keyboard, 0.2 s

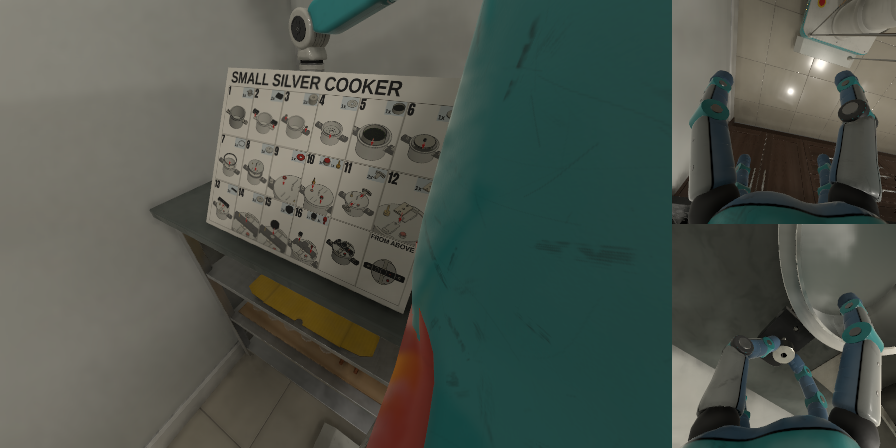R -57 181 644, 0 100 0, -47 0 -88, 17, tips 0 -15 123, 75 0 122, 0 15 122, -85 0 118. L -342 124 -232, 0 100 0, 87 0 50, 126, tips 0 73 123, 73 0 123, 0 -73 123, -73 0 123. Base. Head -60 38. Camera 292, 0 62 79, 100 0 0

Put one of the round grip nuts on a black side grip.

R> f1 w1 x15
